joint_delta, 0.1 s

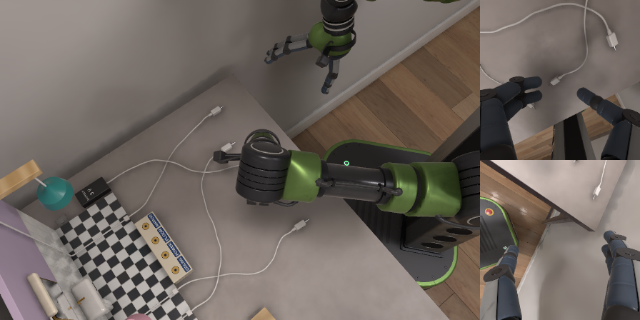R joints -23 -15 118 19 -110 30, 375 -61 867, 43 18 -88, 90 -14 41, 126, tips 0 -75 146, 12 74 147, -12 74 147. L joints 8 -8 110 41 -98 96, 417 199 856, 2 0 -100, 13 -99 0, 49, tips 0 33 132, 12 -33 134, -12 -33 134. Torso joints 683. Camera 379 499 1684, 9 -37 -92, -98 -20 -2

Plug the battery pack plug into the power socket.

L508503468506463390483t500490498i500510496m500509496
